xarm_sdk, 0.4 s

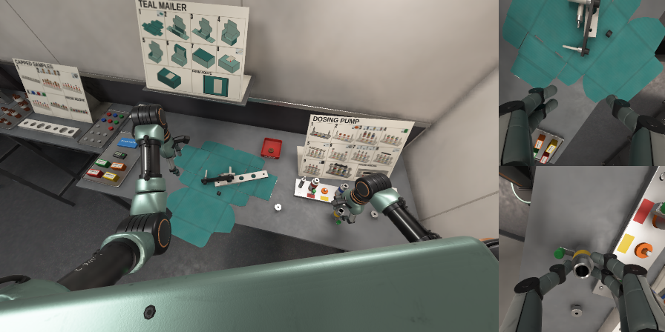R 327 -410 70, 0 0 -100, 100 5 0, 23, tips 0 -21 145, 12 20 146, -12 17 146. L 560 222 202, 1 0 -100, -99 -11 -1, 72, tips 0 45 146, 12 -44 147, -12 -44 147. Base. Head -7 57. Camera 123 -10 806, 54 -7 -84, -13 -99 0
right.set_servo_cartesian([327.2, -409.5, 69.6, -179.9, 0.1, 93.1])
right.set_gripper_position(153)
right.move_thumb(0.0, -21.0, 145.2)
right.move_index(11.5, 20.2, 146.5)
right.move_middle(-11.5, 17.4, 146.3)
left.set_servo_cartesian([560.2, 221.7, 201.7, -179.6, 0.1, -83.8])
left.set_gripper_position(486)
left.move_thumb(0.0, 45.1, 145.9)
left.move_index(11.5, -44.2, 146.5)
left.move_middle(-11.5, -44.0, 146.8)
base.move(0.0, 0.0, 0.0)
head.move(-7.2, 57.1)

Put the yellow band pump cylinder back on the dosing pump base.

right.set_servo_cartesian([374.8, -396.9, 114.8, -180.0, -1.0, 92.3])
right.set_gripper_position(50)
right.move_thumb(0.0, -3.0, 138.2)
right.move_index(11.5, 6.2, 141.6)
right.move_middle(-11.5, 3.3, 141.3)
left.set_servo_cartesian([559.7, 221.6, 202.2, -179.6, 0.0, -83.8])
left.set_gripper_position(488)
left.move_thumb(0.0, 45.4, 145.9)
left.move_index(11.5, -44.2, 146.7)
left.move_middle(-11.5, -44.4, 146.9)
base.move(-0.2, -0.1, 0.0)
